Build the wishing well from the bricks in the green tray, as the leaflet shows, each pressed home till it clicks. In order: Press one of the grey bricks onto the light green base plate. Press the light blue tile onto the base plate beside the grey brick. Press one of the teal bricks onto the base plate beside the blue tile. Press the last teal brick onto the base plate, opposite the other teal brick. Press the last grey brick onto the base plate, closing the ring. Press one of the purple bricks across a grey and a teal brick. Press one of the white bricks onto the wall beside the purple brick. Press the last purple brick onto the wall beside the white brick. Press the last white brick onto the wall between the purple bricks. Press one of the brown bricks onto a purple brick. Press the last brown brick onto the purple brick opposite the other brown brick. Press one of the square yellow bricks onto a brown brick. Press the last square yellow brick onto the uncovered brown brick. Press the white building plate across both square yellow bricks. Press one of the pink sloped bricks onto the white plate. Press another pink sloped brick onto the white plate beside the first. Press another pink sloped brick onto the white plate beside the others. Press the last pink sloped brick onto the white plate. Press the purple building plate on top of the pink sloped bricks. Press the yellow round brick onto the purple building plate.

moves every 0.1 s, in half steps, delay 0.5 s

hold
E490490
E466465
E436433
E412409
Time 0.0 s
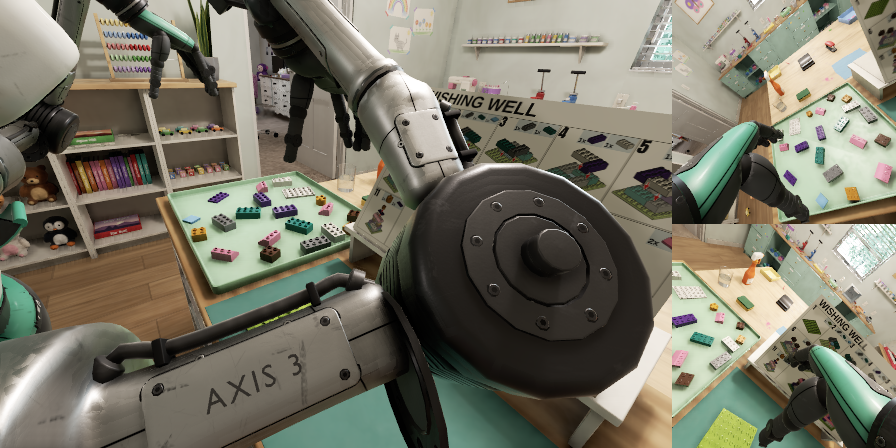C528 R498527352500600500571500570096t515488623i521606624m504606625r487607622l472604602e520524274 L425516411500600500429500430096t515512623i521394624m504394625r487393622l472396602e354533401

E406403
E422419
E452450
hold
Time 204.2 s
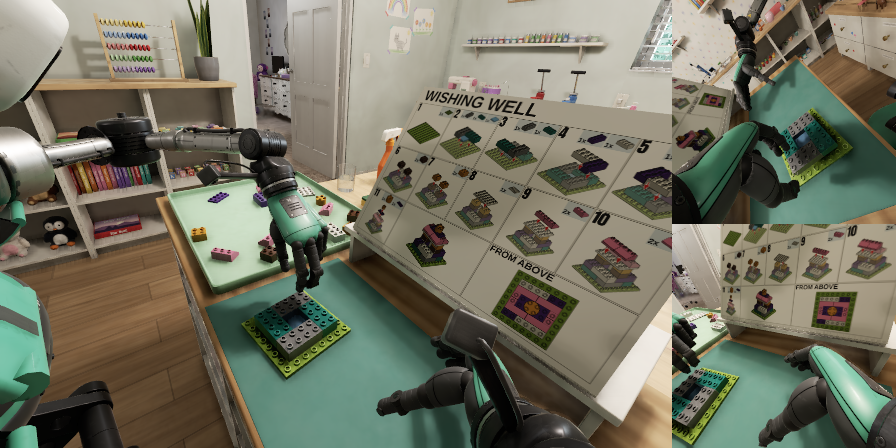C528 R529581303451572550571500570096t515488623i521606624m504606625r487607622l472604602e492532191 L485581352500600500438501578044t515483624i523423625m506424625r490460565l479461560e394541401

L481502593501508502500e486496501
L481502593500508500500e493494501
L482500590500506500500e497496500
L482502590501506502500e504498499
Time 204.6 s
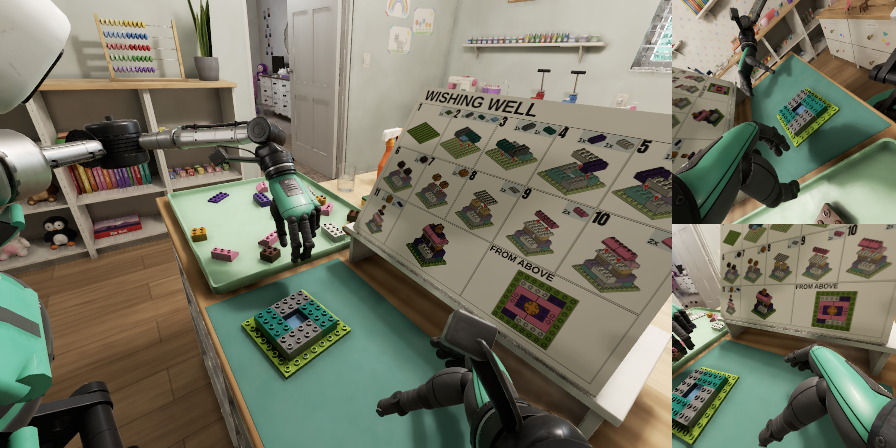C528 R529581303451572550571500570096t515488623i521606624m504606625r487607622l472604602e492532191 L481580372500600499442501582044t515483624i523423625m506424625r490460566l479461560e388543403

L481500593501508502500e512496499
L481500593501508502500e519496498
L482500590503508500500e525494496
L482500590503508500500e535490493
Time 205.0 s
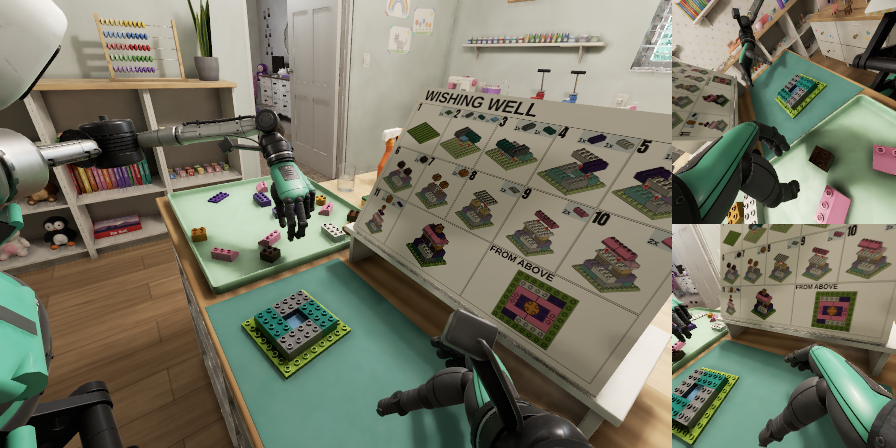C528 R529581303451572550571500570096t515488623i521606624m504606625r487607622l472604602e492531191 L477581392500600499447501585044t515483624i523423625m506424625r490460566l479461560e386542403

L481502589500508500500e547488489
L482510585501506502500
L487524568503504500500
L493538549
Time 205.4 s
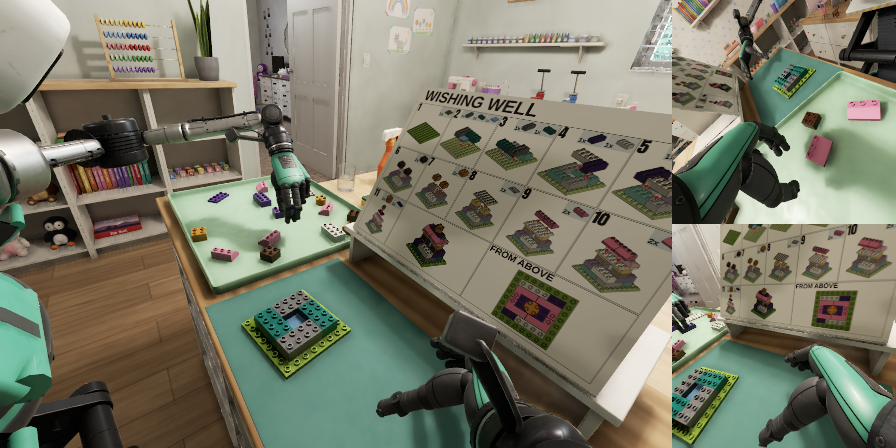C528 R529581303451572549571500570096t515488623i521606624m504606625r487607622l472604602e492532191 L473581412500600499452500588044t515483624i523423625m506424625r490460566l479461560e389542403

L495542526
L499538511
L500526503
L501516502
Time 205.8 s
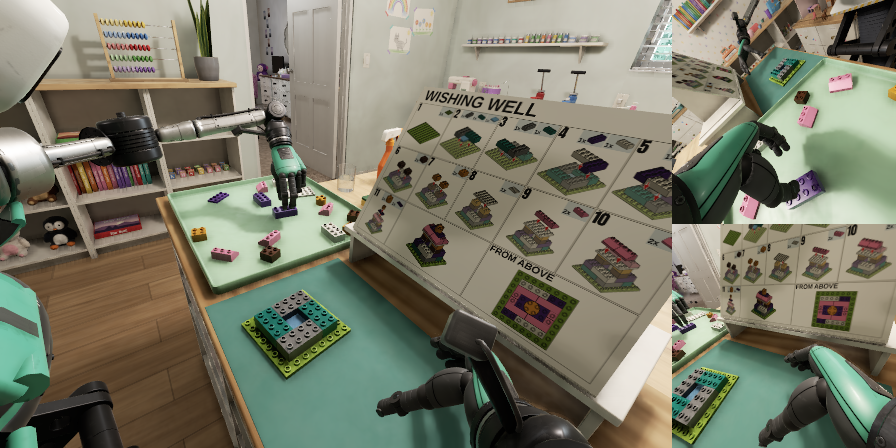C528 R529581303451572549571500570096t515488623i521606624m504606625r487607622l472604602e492532191 L469583429500600499456501590044t515483624i523423625m506424625r490460566l479461560e400540400

hold
L500502500
hold
hold
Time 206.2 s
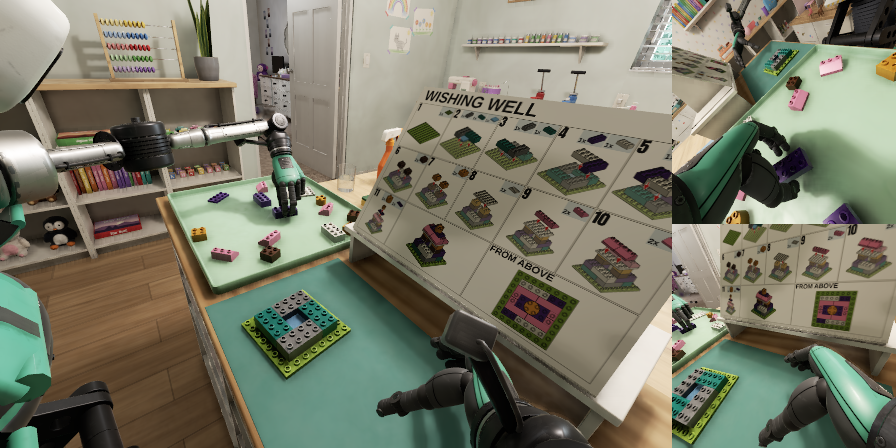C528 R529581303451572549571500570096t515488623i521606624m504606625r487607622l472604602e492532191 L469591433500600500456500590044t515483624i523423625m506424625r490460566l479461560e405542397

L499498498t500495500i500505500m500505500
L499496498
Li500505500m500505500
Lt500496500i500505500m500505500
Lt500496500i500505500m500505500
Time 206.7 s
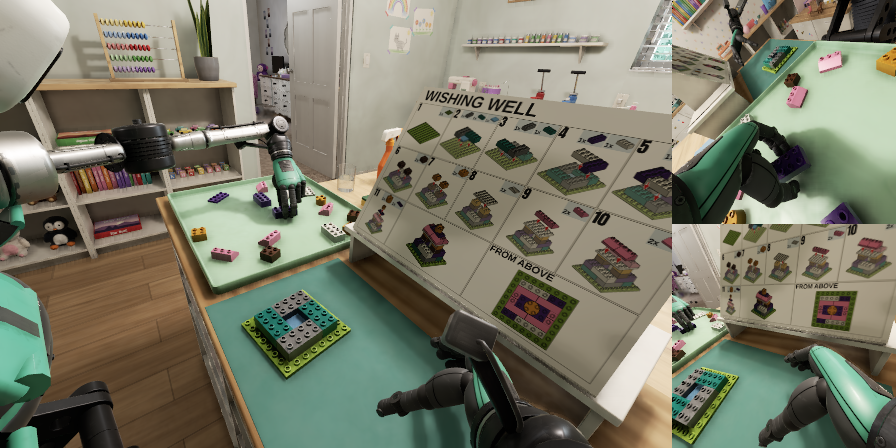C528 R529581303451572550571500570096t515488623i521606624m504606625r487607622l472604602e492532191 L469592433500600500456500590044t515483624i523423625m506424625r490460566l479461560e406542397

Li500505500m500505500
Lt500501500i500505500m500505500
Lt500497499i500501499m500501499
Lt501490498i500503499m500503498r500500498l500500498
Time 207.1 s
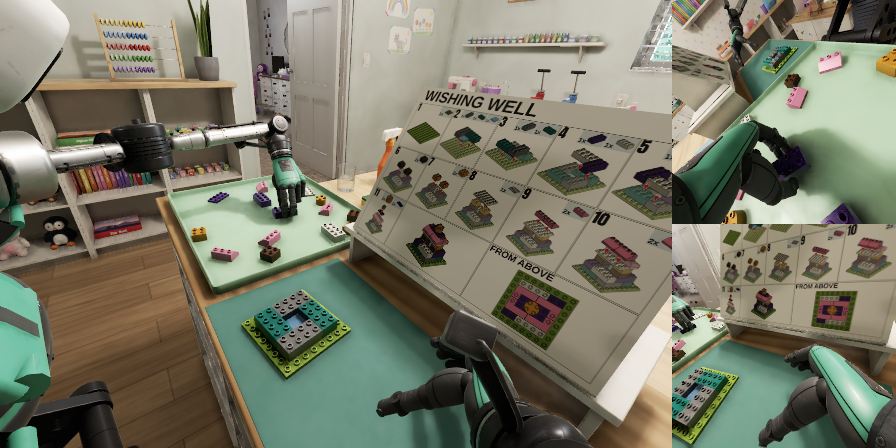C528 R529581303451572550571500570096t515488623i521606624m504606625r487607622l472604602e492532191 L469592433500600500456500590034t515478624i523429625m506429625r490460566l479461560e405542397

Lt502483497i499504499m500504498r500500497l501500497
Lt501485497m500506498
Lt501486497i499507498m500507498r500500497l501499497
Li499508498r500500497
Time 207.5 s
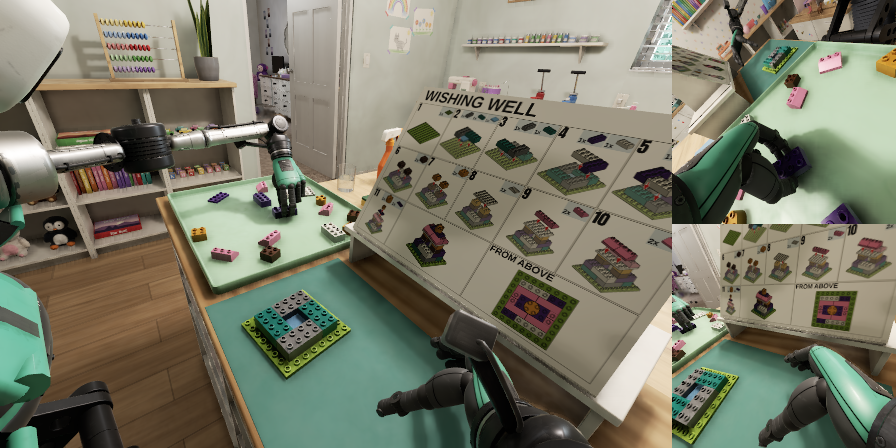C528 R529581303451572550571500570096t515488623i521606624m504606625r487607622l472604602e492532191 L469592433500600500456500590029t515477625i524433626m506433626r490460566l479461560e405542397

Ll500500498
Lr500500497l500500498
hold
Lr500499497l500499498
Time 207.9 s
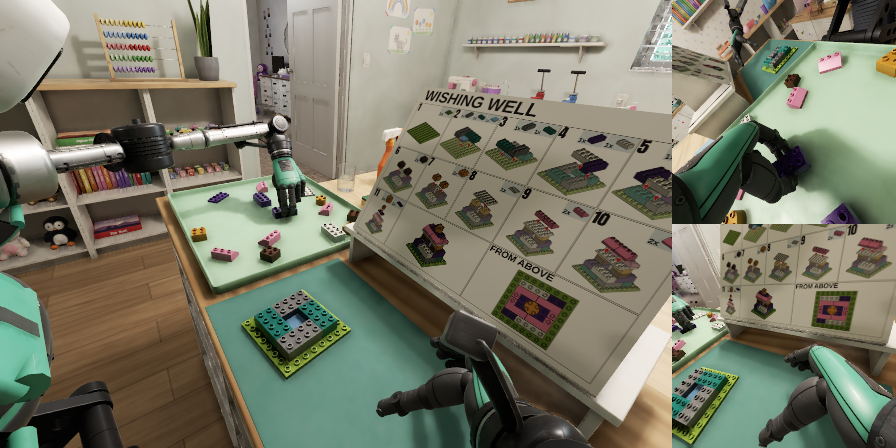C528 R529581303451572549571500570096t515488623i521606624m504606625r487607622l472604602e492532191 L469592433500600500456500590027t515474624i523432626m506432625r490460563l479461557e405542397

L498494501
L498490501
L500484500r499499498l500499498
L500478500
L500472500
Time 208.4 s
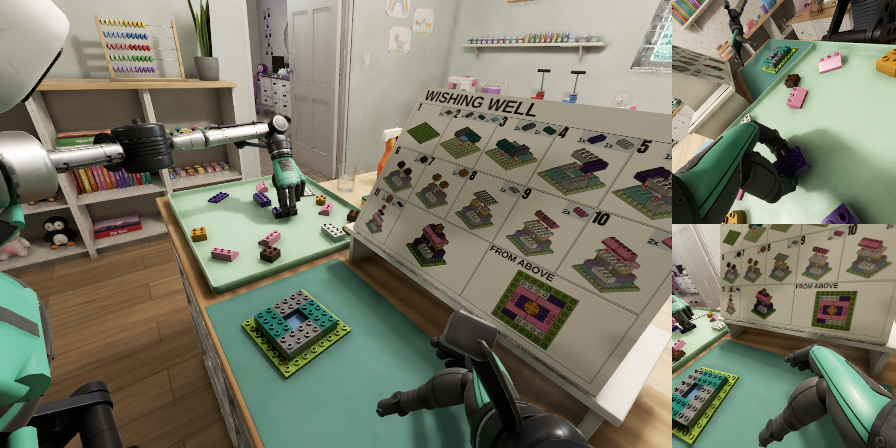C528 R529581303451572549571500570096t515488623i521606624m504606625r487607622l472604602e492532191 L469592433500600500456500590027t515475624i523433625m507433625r490460559l479460554e405542397

L499472498
L499482498
hold
hold
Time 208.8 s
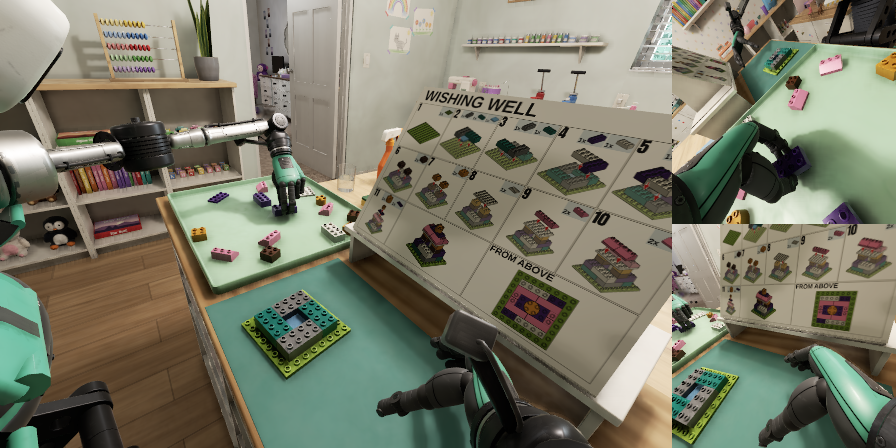C528 R529581303451572549571500570096t515488623i521606624m504606625r487607622l472604602e492532191 L469589433500600500456500590027t515475624i523433625m507433625r490458557l479459552e405542397

hold
L502494493t501480494i499511497m499510496r500499500
L505488486t501478493m499511496
L506480472i499512497m499512496
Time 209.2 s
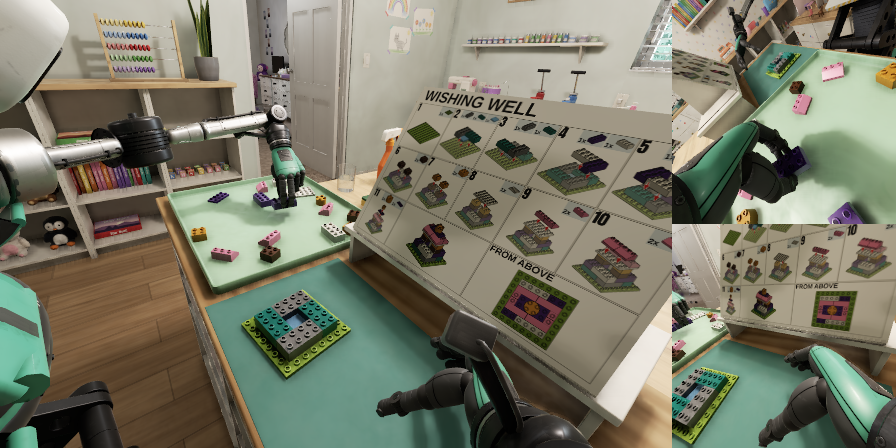C528 R529581303451572550571500570096t515488623i521606624m504606625r487607622l472604602e492532191 L468585433500600500456500590027t515475624i523433625m507433625r490458556l478459551e405539398

L511474456t502478493e463494514
L516470436500498500500e458494515
L520470421498496501500e457500513
L521482413497492500500e460508514
L522494412499490498500e465510510
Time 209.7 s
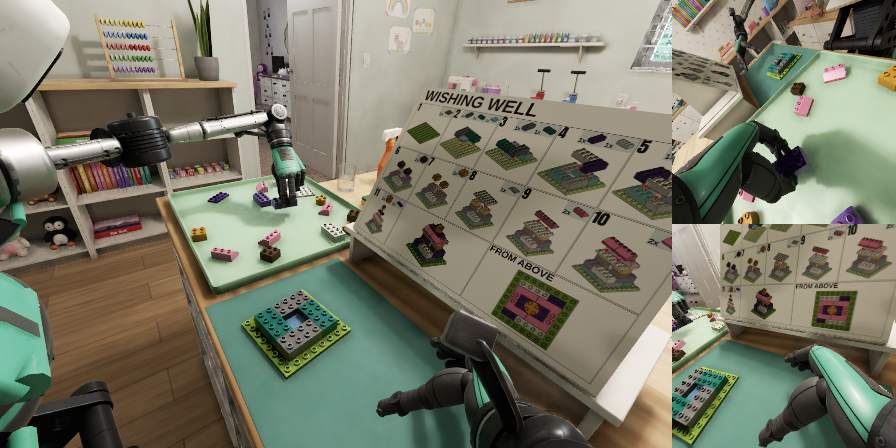C528 R529581303451572549571500570096t515488623i521606624m504606625r487607622l472604602e492532191 L469583431500600500456500590026t515474624i524433625m506433625r490458556l478459551e401540399

L525496409499490498500e474506505
L524498408499490498500
L524500408497488500500
L524500408497488500500
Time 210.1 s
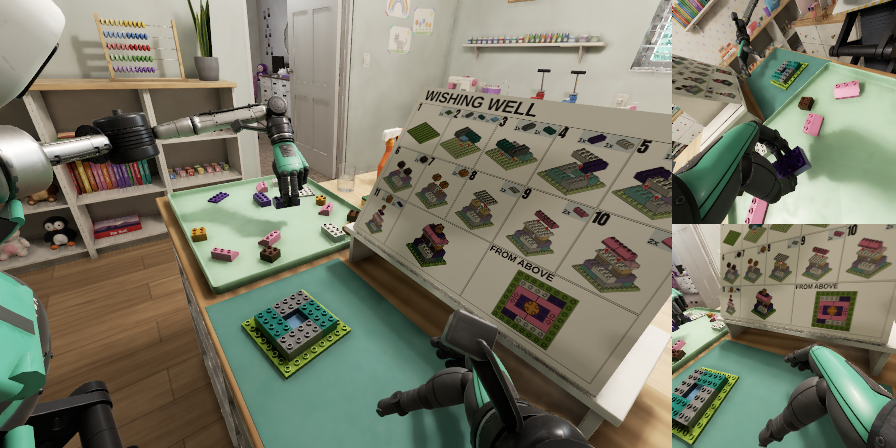C528 R528582303451572549571501570096t515488623i521606624m504606625r487607622l472604602e492532191 L473578417499600500454499589026t515474624i524433625m506433625r490457556l478459551e392539402

L527498408499490498500
L527496408500490500500e510494497
L524496408500490500500e515490496
L524498410499490498500e519492495
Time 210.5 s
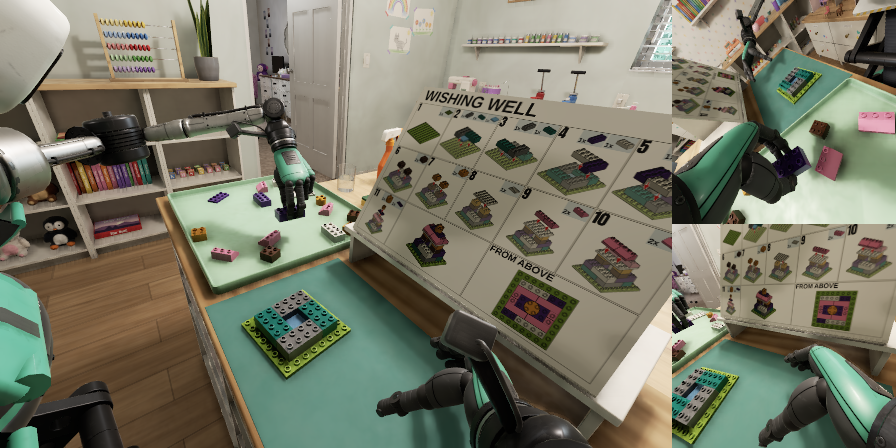C528 R529581303451572549571500570096t515488623i521606624m504606625r487607622l472604602e492532191 L478577397500600500448499585026t515474624i524433625m506433625r490457556l478459551e388541403

L524500410499490498500
L524500410499490498500
L525498409499490498500
L525498409500490500500
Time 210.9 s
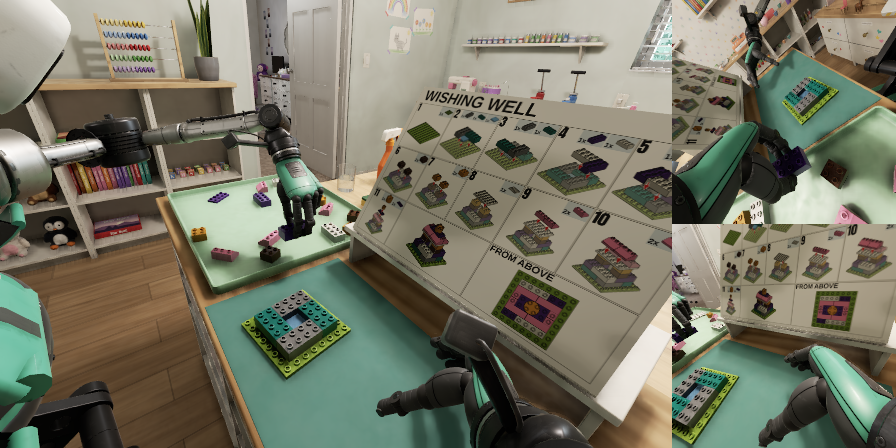C528 R529581303451572549571500570096t515488623i521606624m504606625r487607622l472604602e492532191 L484577377499600500441499581026t515474624i524433625m506433625r490457556l478459551e391540402

L525500409500492500500e546486484
L524504410e548486480
L521508420e544492478
L517508434
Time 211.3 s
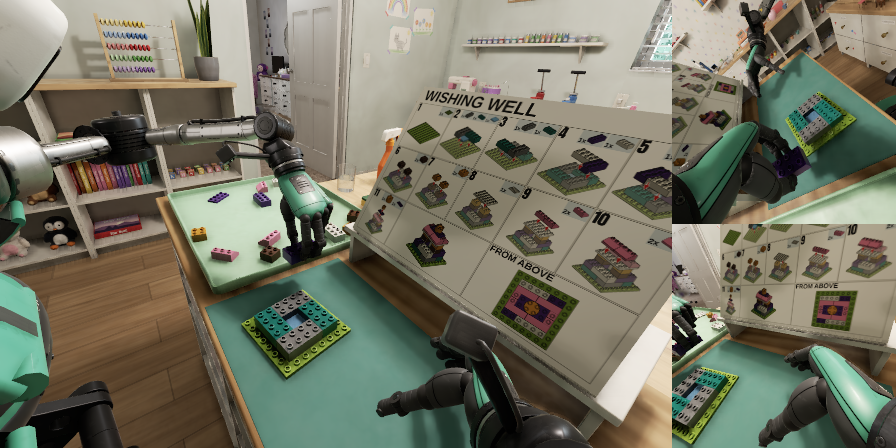C528 R529582303451572549571500570096t515488623i521606624m504606625r487607622l472604602e492532191 L488577360500600500436500577026t515474624i524433625m506433625r490457556l478459551e395539401

L510516454
L506522472
L505518486
L501512494
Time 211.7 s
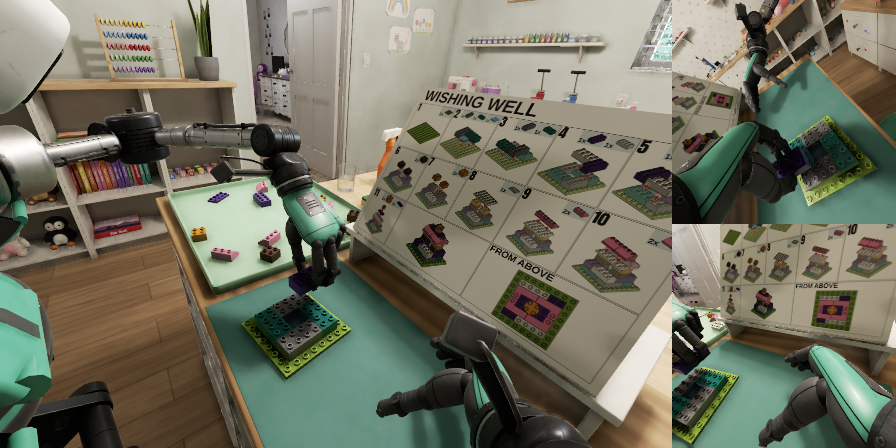C528 R529582303451572549571501570096t515488623i521606624m504606625r487607622l472604602e492532191 L494578341499600500432500573026t515474624i524433625m506433625r490457556l478459551e405537398

L499506498
hold
L500500500
hold
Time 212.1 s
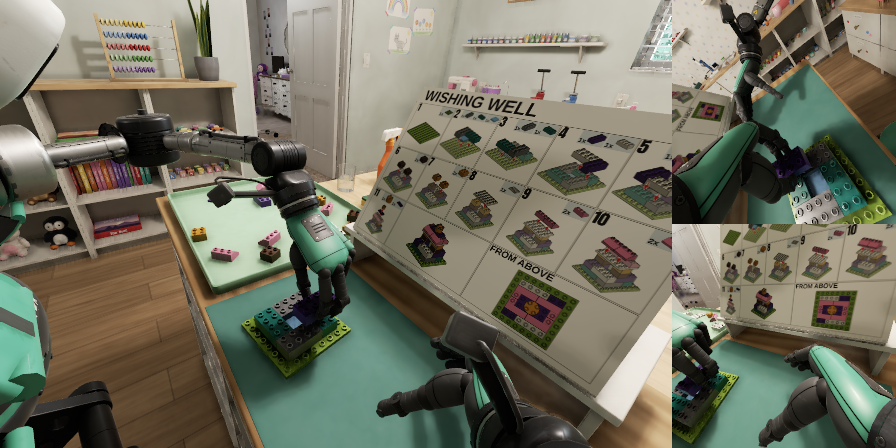C528 R529582303451572549571500570096t515488623i521606624m504606625r487607622l472604602e492531191 L497581330499600500432500573026t515474624i524433625m506433625r490457556l478459551e411538394

hold
L498504501499500498500
L497508500498500497500
L497510500498500497500
L498508501498500497500
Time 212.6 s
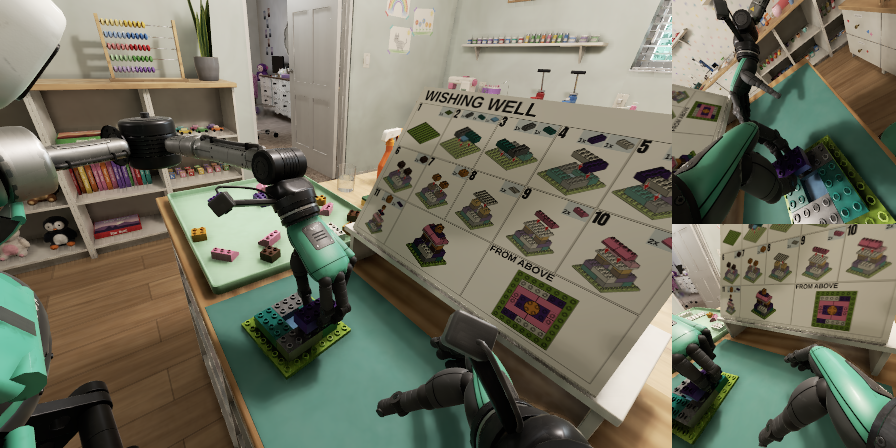C528 R529581303451572550571500570096t515488623i521606624m504606625r487607622l472604602e492531191 L497583329500600499432500573026t515474624i524433625m506433625r490457556l478459551e412538394

hold
L500502500
hold
hold
hold
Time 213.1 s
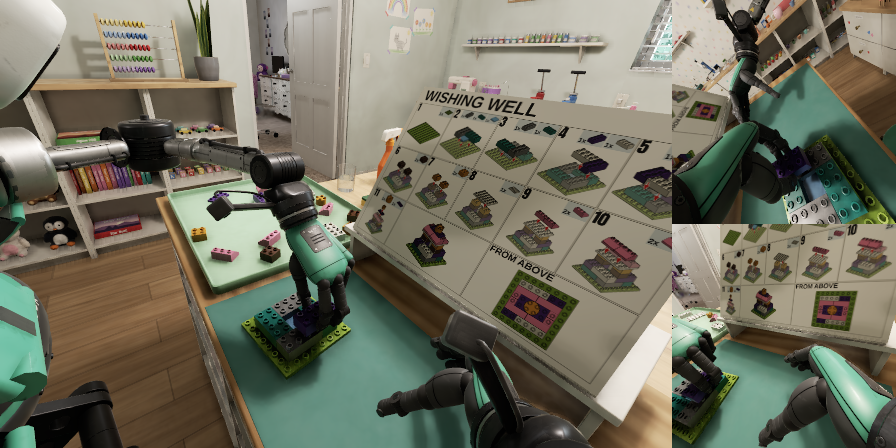C528 R529581303451572549571500570096t515488623i521606624m504606625r487607622l472604602e492531191 L497584329501600498432502573026t515474624i524433625m506433625r490457556l478459551e411540394

L497500500
L496502498
hold
L500502500
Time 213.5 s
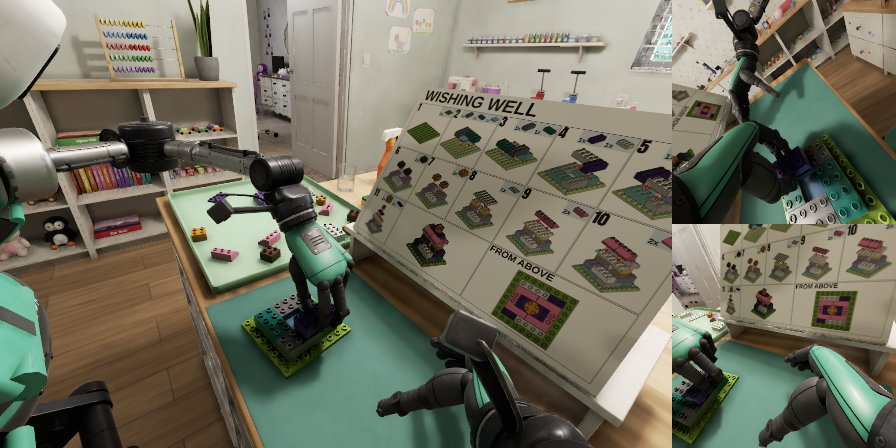C528 R529581303451572550571500570096t515488623i521606624m504606625r487607622l472604602e492531191 L497585329502600498432503573026t515474624i524433625m506433625r490457556l478459551e410541395

L500504500
hold
L500506500
L500500500
hold
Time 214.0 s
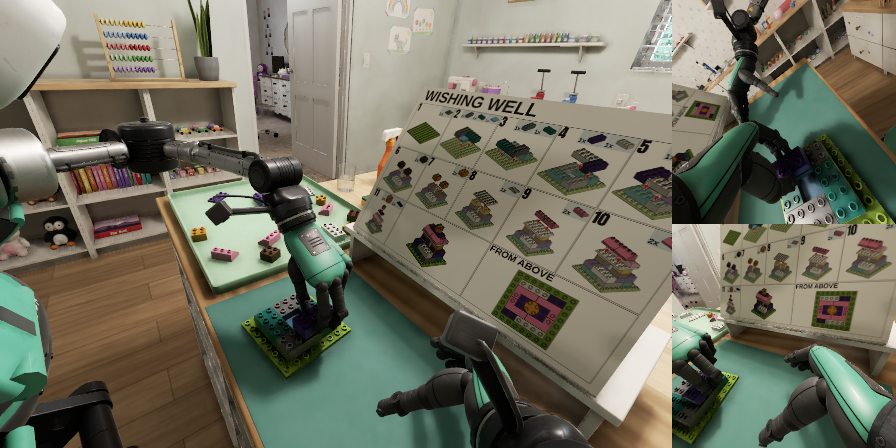C528 R529581303451572550571500570096t515488623i521606624m504606625r487607622l472604602e492531191 L496585329502600498432503573026t515474624i524433625m506433625r490457556l478459551e410541395

hold
hold
hold
hold
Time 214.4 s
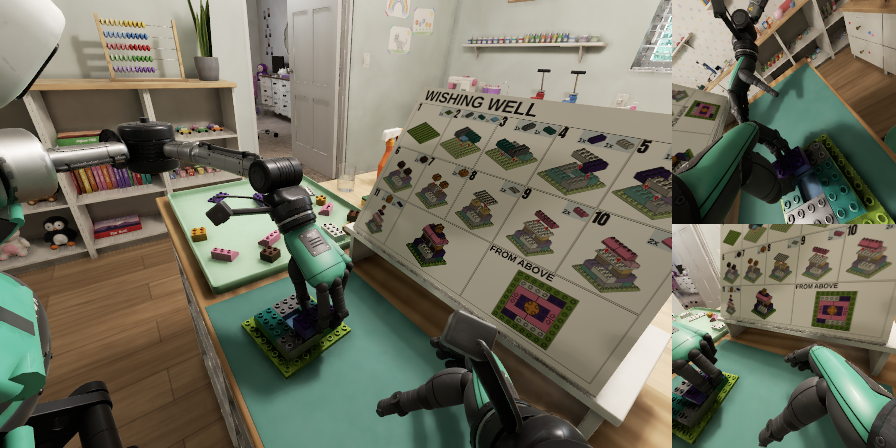C528 R529581303451572550571500570096t515488623i521606624m504606625r487607622l472604602e492531191 L496585329502600498432503573026t515474624i524433625m506433625r490457556l478459551e410541395

L500500500t503478494i498513497
hold
L503500500
hold
L500500500
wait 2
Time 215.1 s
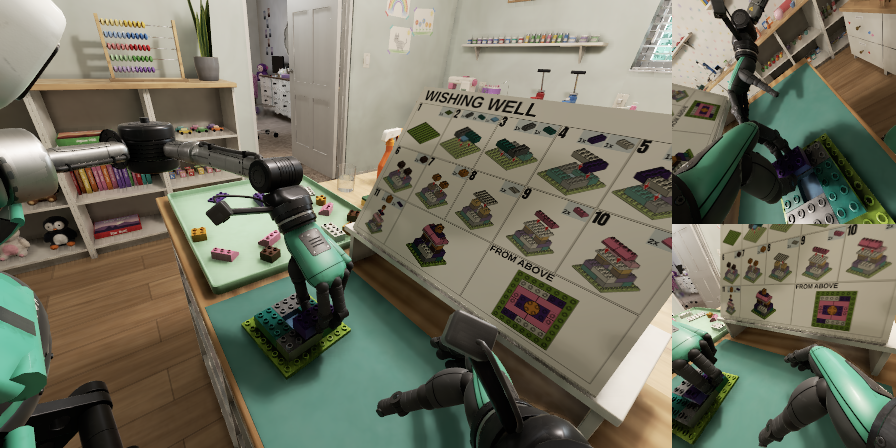C528 R529581303451572550571500570096t515488623i521606624m504606625r487607622l472604602e492531191 L496585329502600498432503573026t515474624i524433626m506433625r490457556l478459551e410541395

L500506500
L500512500
L500516500
L500518500
L500520500
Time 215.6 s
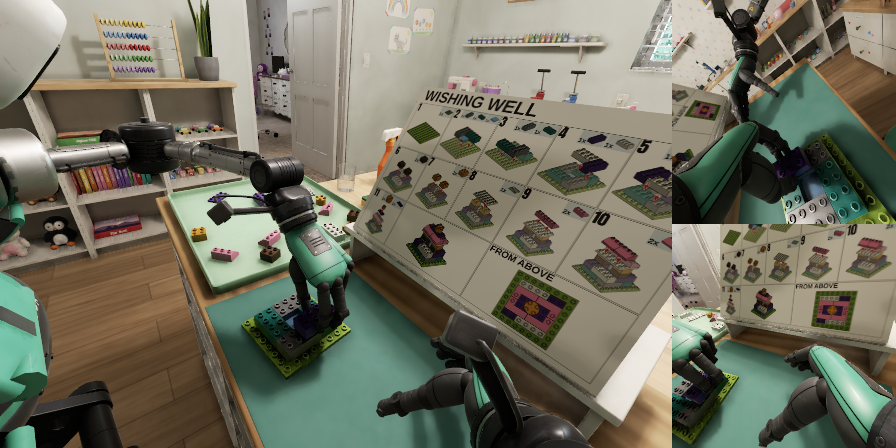C528 R529581303451572550571500570096t515488623i521606624m504606625r487607622l472604602e492531191 L497585329502600498432503573026t515475624i523434626m506434625r490457556l478459551e410541395

L500522500
L498522501t502476493i499511496
L498524501
hold
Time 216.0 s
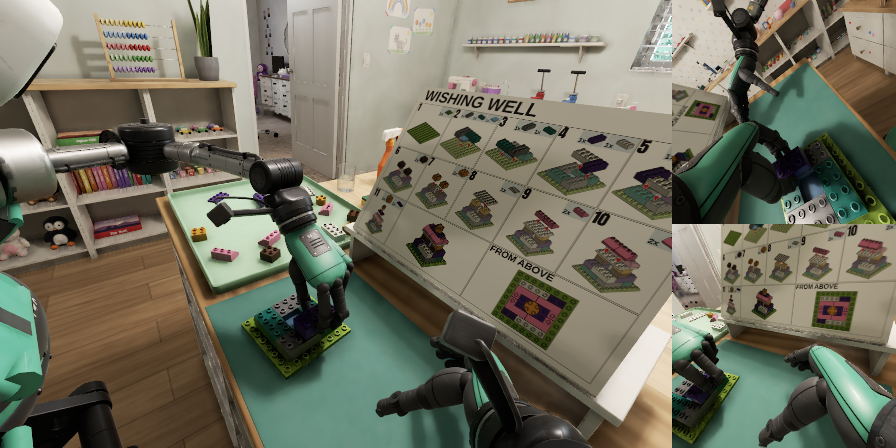C528 R528581303451572550571500570096t515488623i521606624m504606625r487607622l472604602e492531191 L497586329503600497432504573026t515475624i523434626m506434625r490457556l478459551e410541395

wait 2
L500508500
L500512500
L500510500
L498506501
L500506500
hold
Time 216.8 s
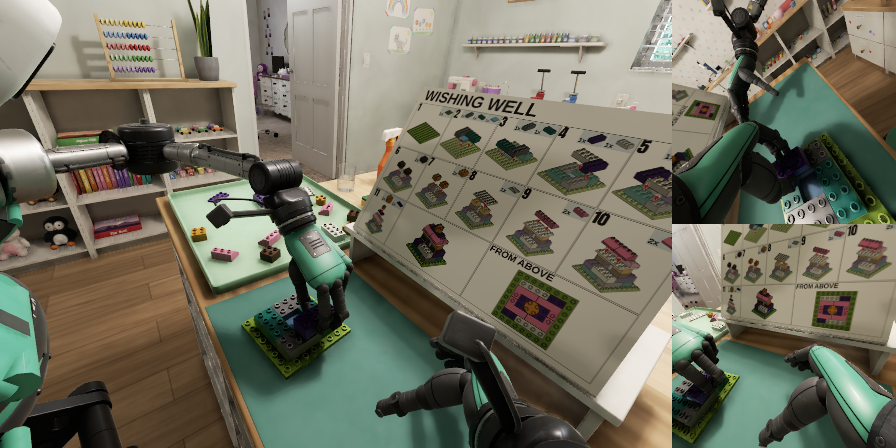C528 R528581303451572550571500570096t515488623i521606624m504606625r487607622l472604602e492531191 L497586329503600498432504573026t515475624i524434625m506434625r490457556l478459551e410542395

hold
Lt501488497i499505499m500506498
L500504500t500501500i500501500m500501500
L500502500i500499500m500499500
Lt500501500i500498500m500498500
